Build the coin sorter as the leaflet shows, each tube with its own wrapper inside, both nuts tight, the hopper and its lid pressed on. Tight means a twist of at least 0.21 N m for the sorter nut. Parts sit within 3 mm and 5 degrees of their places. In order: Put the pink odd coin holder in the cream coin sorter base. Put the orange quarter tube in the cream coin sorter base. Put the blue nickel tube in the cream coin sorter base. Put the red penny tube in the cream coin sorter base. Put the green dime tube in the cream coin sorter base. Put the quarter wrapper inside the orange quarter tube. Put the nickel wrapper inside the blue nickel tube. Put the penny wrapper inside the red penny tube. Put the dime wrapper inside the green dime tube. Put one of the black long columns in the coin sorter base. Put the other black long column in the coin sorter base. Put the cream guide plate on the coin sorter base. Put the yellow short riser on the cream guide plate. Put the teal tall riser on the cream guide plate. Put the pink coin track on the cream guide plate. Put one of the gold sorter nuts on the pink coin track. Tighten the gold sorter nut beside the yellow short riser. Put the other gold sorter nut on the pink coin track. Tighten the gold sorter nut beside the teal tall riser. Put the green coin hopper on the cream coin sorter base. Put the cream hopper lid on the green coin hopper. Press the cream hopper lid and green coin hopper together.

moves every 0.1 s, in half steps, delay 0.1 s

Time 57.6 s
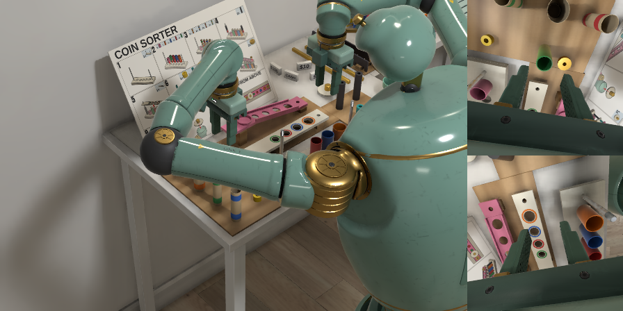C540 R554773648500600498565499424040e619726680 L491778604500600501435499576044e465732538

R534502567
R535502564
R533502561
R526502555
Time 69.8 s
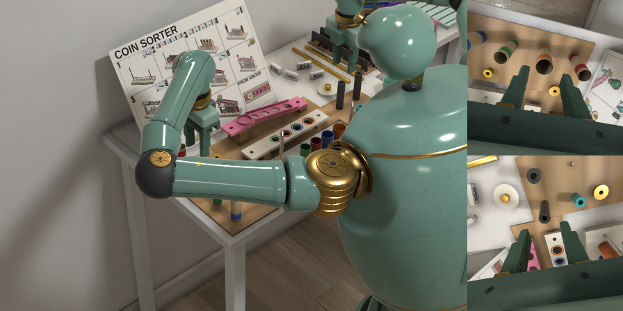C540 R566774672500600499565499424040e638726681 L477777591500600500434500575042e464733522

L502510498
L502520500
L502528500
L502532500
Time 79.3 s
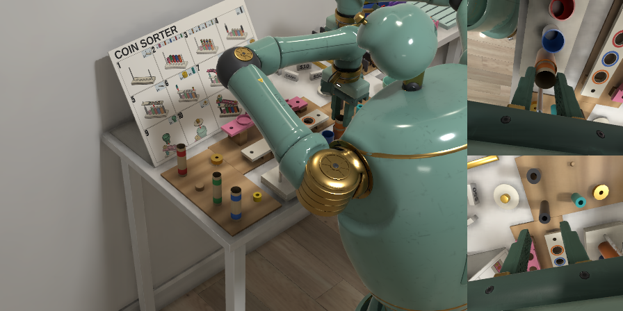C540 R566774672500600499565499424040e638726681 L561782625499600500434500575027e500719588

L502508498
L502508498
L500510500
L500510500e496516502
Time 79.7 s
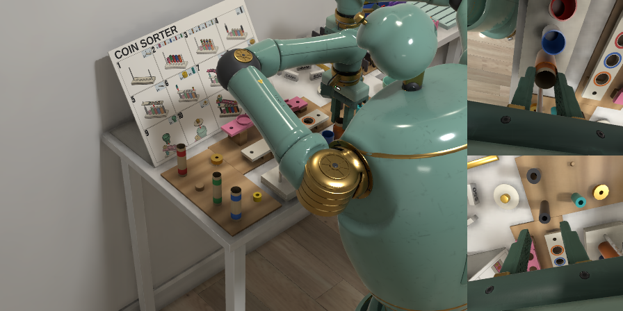C540 R566774672500600499565499424040e638726681 L561784625499600500434500575027e500721588

L500500500e500500500
hold
hold
L502498498
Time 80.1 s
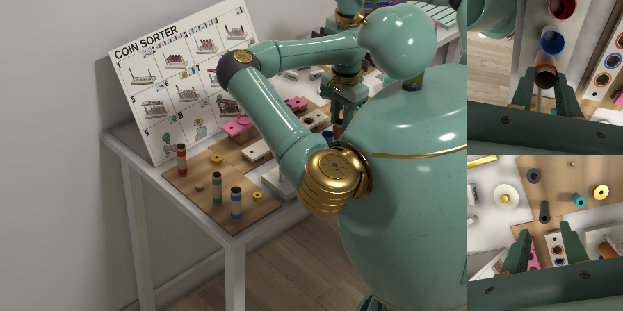C540 R566774672500600499565499424040e638726681 L561785625499600500434500575027e500721588

hold
hold
L500498498500500500514
L500498498500500500513
hold
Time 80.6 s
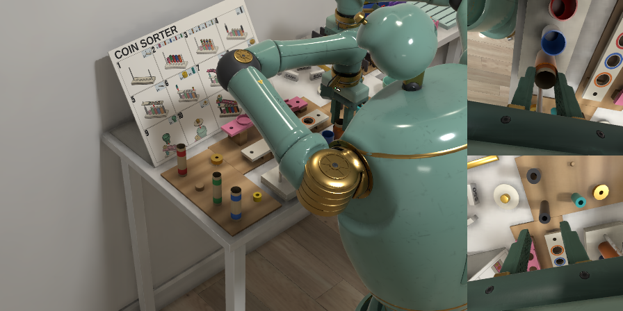C540 R566774672500600499565499424040e638726681 L561785625499600500434500575027e500721588

hold
hold
L500494500
L502486500
L502472500
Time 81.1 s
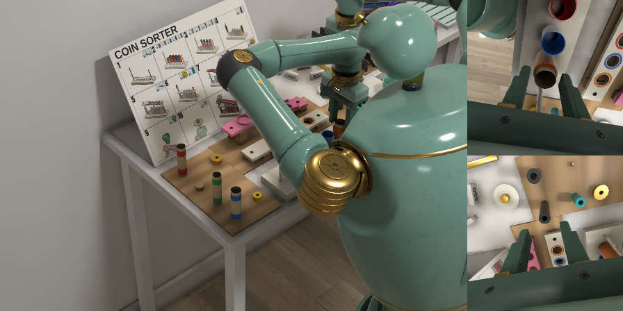C540 R566774672500600499565499424040e638726681 L561785625499600500434500575040e500721588

L500458498
L500458498
L500470500
L500484500
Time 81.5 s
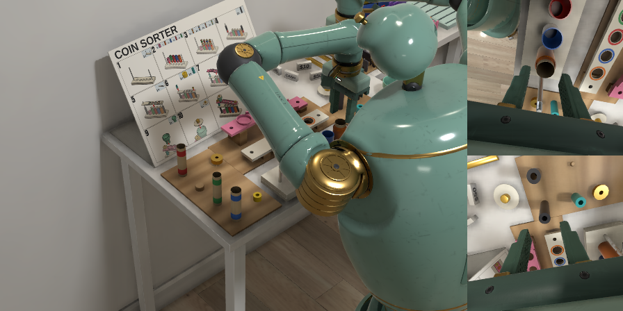C540 R566774672500600499565499424040e638726681 L561777625499600500434499575040e500715587

hold
hold
L500498498
L493494493
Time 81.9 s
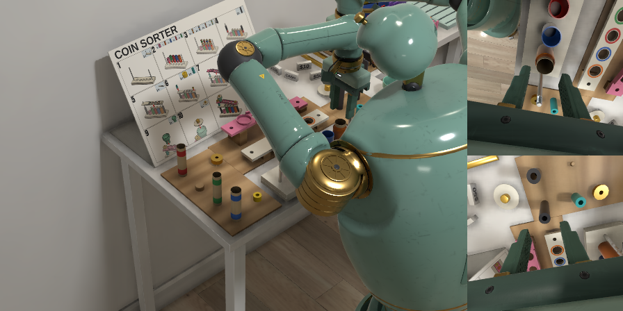C540 R566774672500600499565499424040e638726681 L561775625499600500434500575040e501714586

L484488486
L473480475
L462474464
L455470459
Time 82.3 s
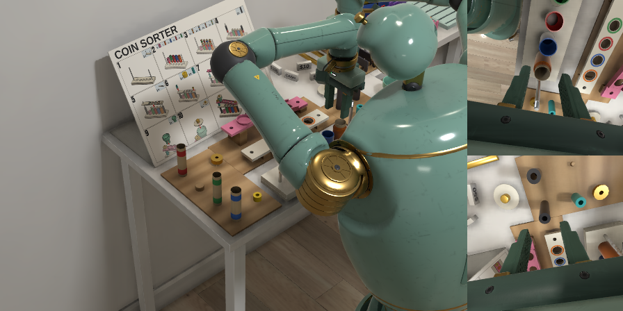C540 R566774672500600499565499424040e638726681 L557772621499600500434499575040e497712583

L451470455
L451470455e458488446
L451468457500502500500
L451468457
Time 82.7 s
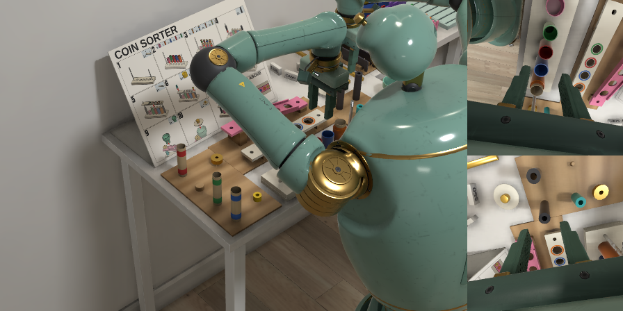C540 R566774672500600499565499424040e638726681 L546766612500600501434499575040e488709572

L451472455
L450480453
L448488454
L448494452
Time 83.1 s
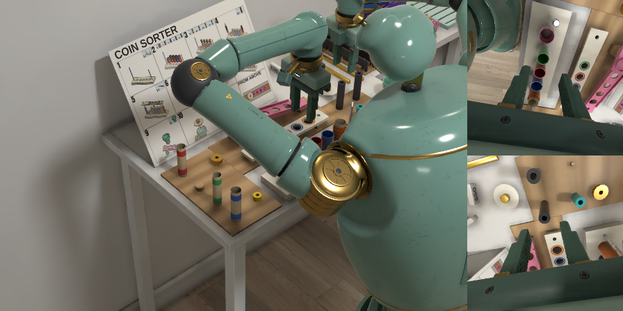C540 R566774672500600499565499424040e638727681 L536761604500600501435499576040e479707558

L448498448
L448500448
L448502450
L450504449e478526432
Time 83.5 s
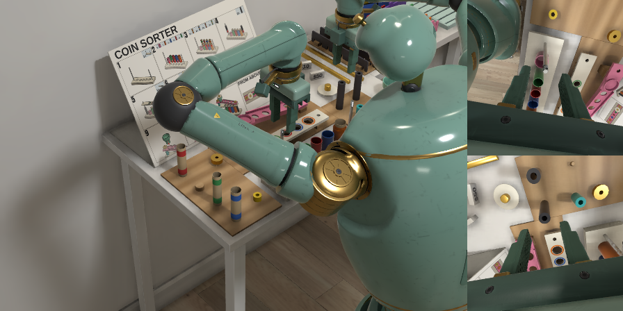C540 R566774672500600499565499424040e638727681 L525760593500600501435499576040e472710543

L450508451
L452516451
L454522451
L456526451
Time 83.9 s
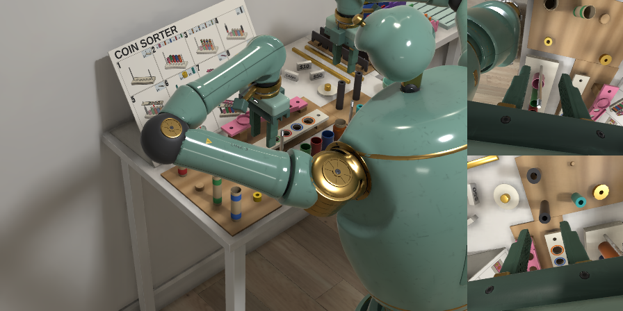C540 R566774672500600499565499424040e638727682 L512763581500600501435499576040e468716527

L456530451
L456532453
L461536456
L470544467
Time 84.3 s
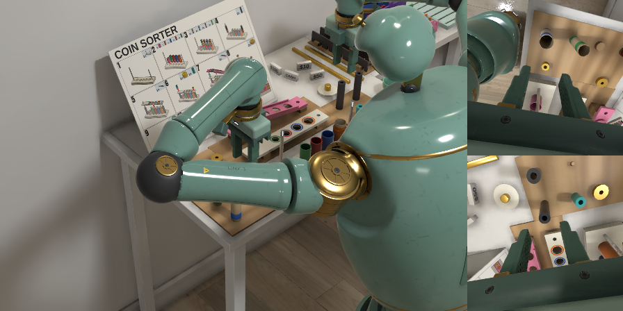C540 R566774672500600499565499424040e638727682 L503770571500600501435499576040e467725511

L479550478
L490556487
L497558494
L500546498
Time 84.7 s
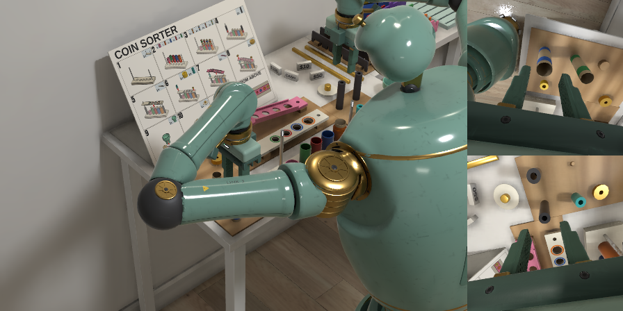C540 R566774672500600499565499424040e638727682 L499780567500600500435500576040e467733502

L500528500
L500512500
hold
hold
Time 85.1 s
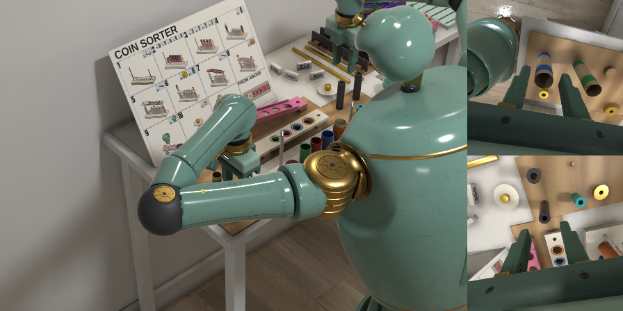C540 R566774672500600499565499424040e638727682 L499787567500600500435500576040e467736502

L502500500500500500497
L502500500500500500509
L500498498500500500497
L500498498
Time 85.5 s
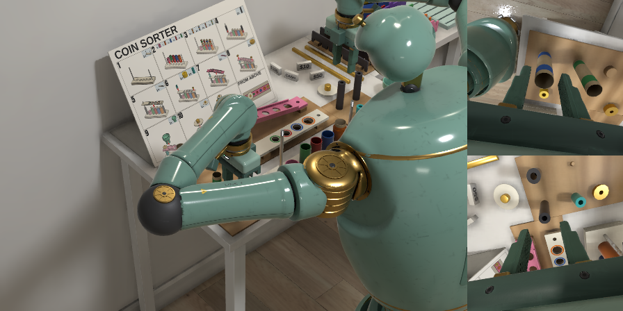C540 R566774672500600499565499424040e638727681 L499787567500600500435500576039e467736502

hold
L502500500500500500497
hold
L500498500500500500497
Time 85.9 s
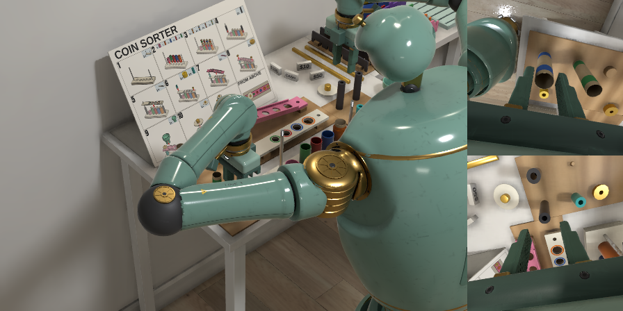C540 R566774672500600499565499424040e638727681 L499787566500600500435500576031e467736502

hold
L500498500500500500497
hold
L502500500500500500497
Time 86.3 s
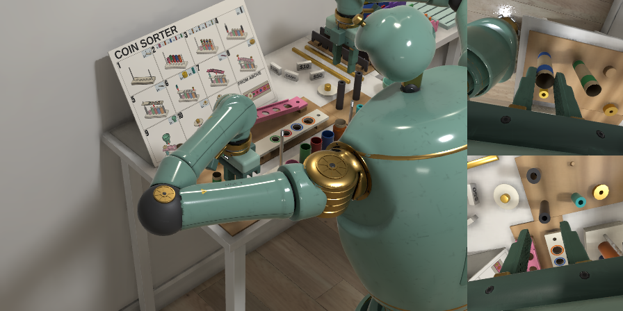C540 R566774672500600499565499424040e638727681 L499787567500600500435500576025e467736502

hold
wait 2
L500500498
hold
hold
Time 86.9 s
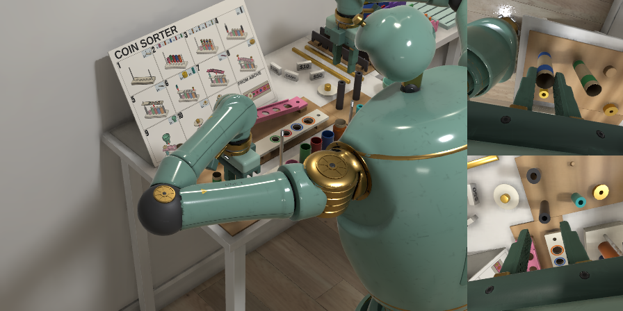C540 R566774672500600499565499424040e638727681 L499787567500600500435500576023e467736502

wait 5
L502490498
L502476498
L502454500
L502438500
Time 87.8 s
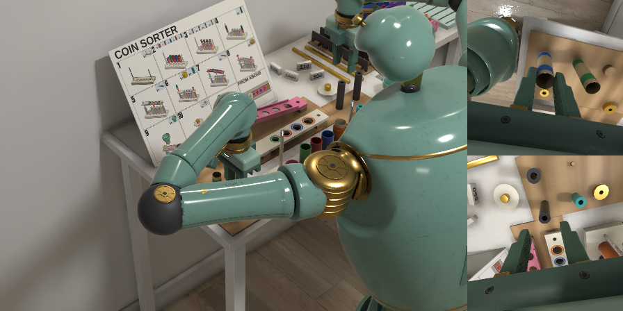C540 R566774672500600499565499424040e638727682 L499785566500600500435500576023e467735502

L502430502
L505432509
L511446527
L515460545
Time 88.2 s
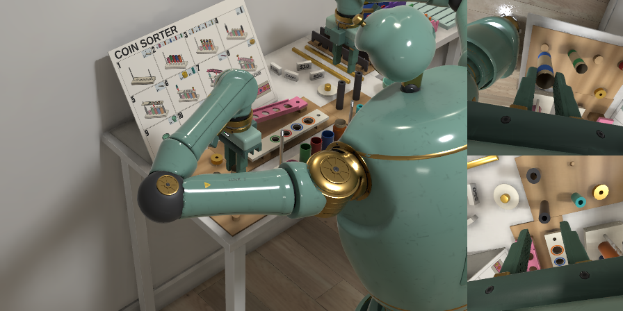C540 R566774672500600499565499424040e638727681 L499770567500600501435499576023e468729504

L521472560500498500500
L524478568
L524480570
L524482570502500502500
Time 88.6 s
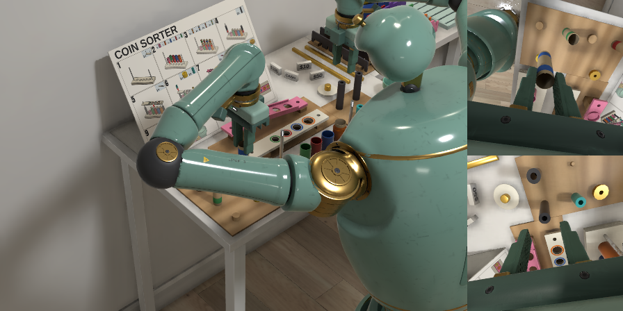C540 R566774672500600499565499424040e637727682 L504763579500600500434500575023e466721519

L530484567
L535486564
L543492560
L550496555
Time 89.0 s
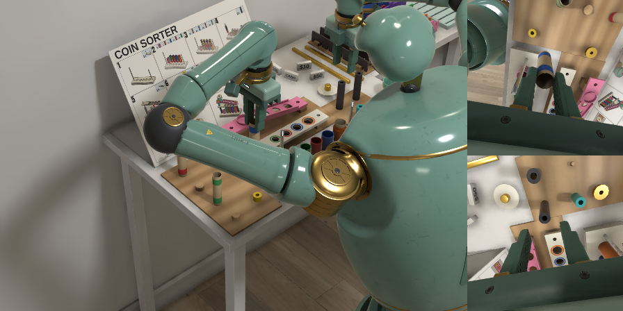C540 R566774672500600499565499424040e637727681 L510760594499600500434499575023e469715537

L554498550
L558500548
L560500546
L563502541
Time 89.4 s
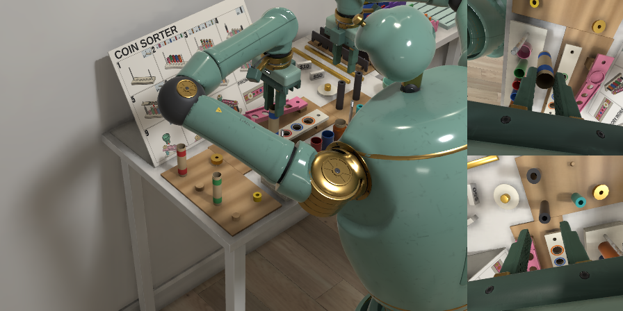C540 R566774672500600499565499424040e637727681 L522759606499600500434499575023e475711552

L568502531
L571504524
L573504522
L573504520
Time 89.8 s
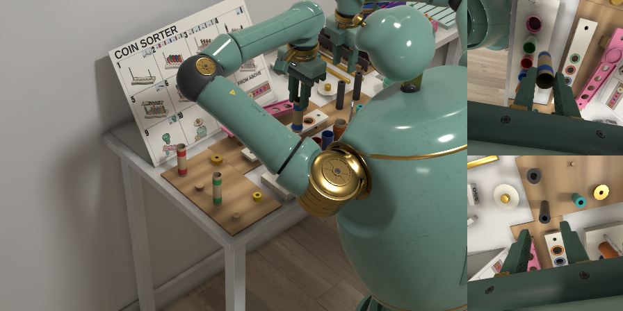C540 R566774672500600499565499424040e637727681 L536760613499600500434499575023e483708565

L567510519
L556516516
L537520508
L520518502
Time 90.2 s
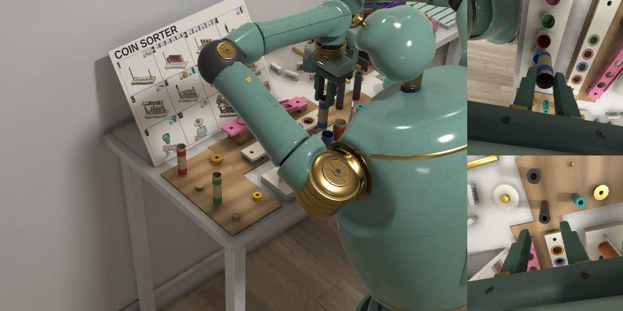C540 R566774672500600499565499424040e637727681 L550762617498600500434499575023e492706575

L508510499
hold
hold
hold
hold
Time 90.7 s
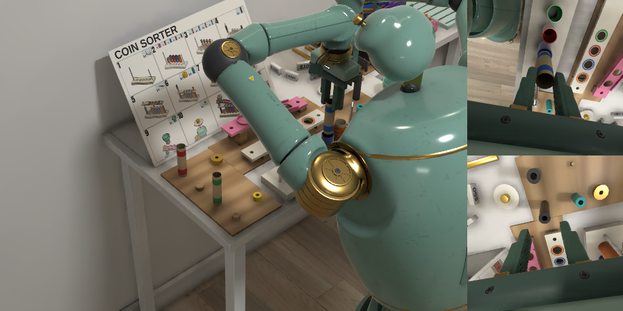C540 R566774672500600499565499424040e638727681 L553765618499600501434499575023e493708577

hold
L500498500
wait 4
L502504498
L502508498
L502508500
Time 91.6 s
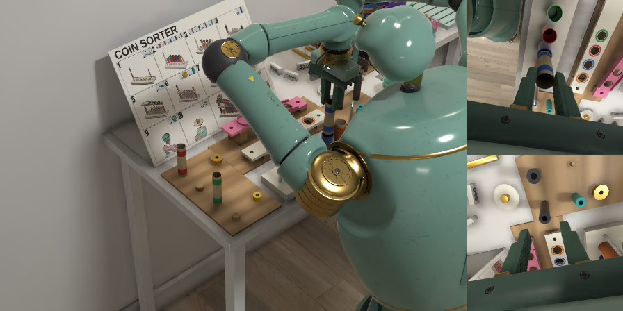C540 R566774672500600499565499424040e638727682 L553765618499600501434499575023e493708577

L500508500
L500510500
L502510498502500502500
L502510498
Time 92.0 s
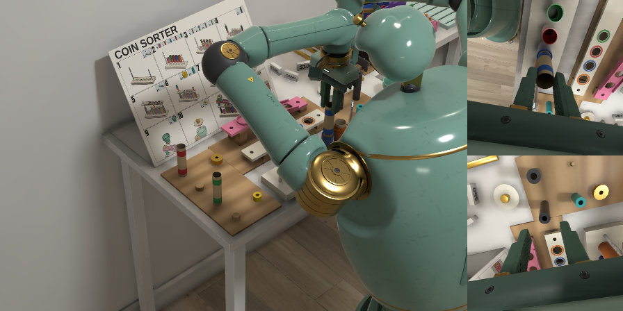C540 R566774672500600499565499424040e638727682 L553768618499600501434498575023e493709578

L502510500500500500500
L500512500
L500512500
L502510498
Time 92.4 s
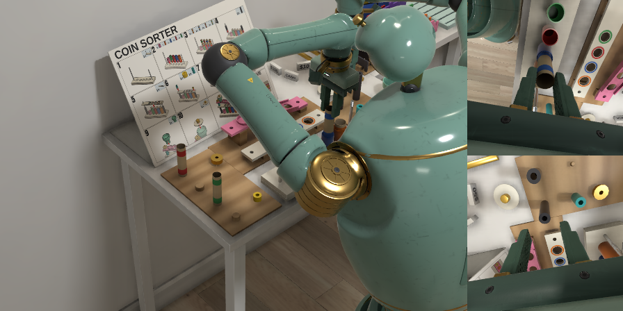C540 R566774672500600499565499424040e638727681 L553770618499600501434498575023e493711579

L502508498
L500510498
L500512498
L500510498
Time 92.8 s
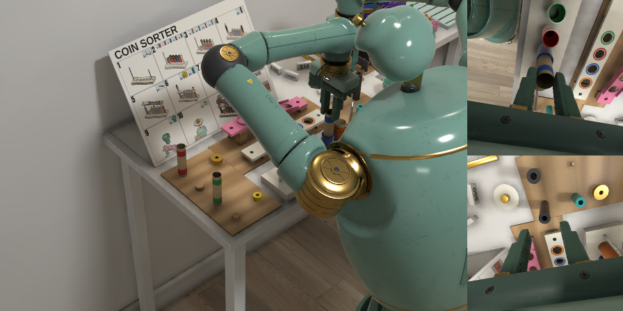C540 R566774672500600499565499424040e638727681 L553772618498600501434498575023e493712579

L500510500
L500510500
L502510498
L502510498
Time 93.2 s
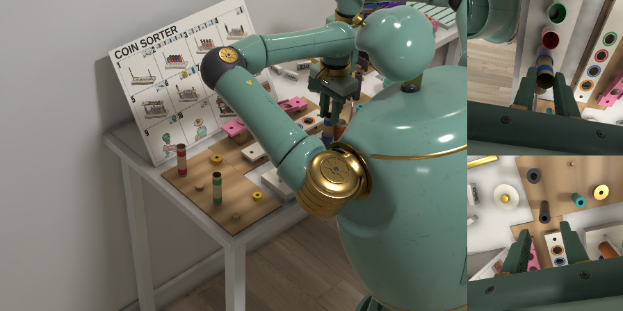C540 R566774672500600499565499424040e638727681 L553775618499600501434498575023e492714580

L502510500e496514504
L500510500
L500510500
L500508498
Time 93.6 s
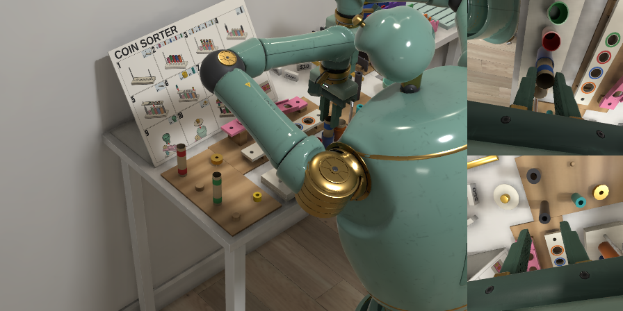C540 R566774672500600499565499424040e637727682 L553778618499600501434498575023e492716581

L502508498
L500510500
L500512500
L500510498
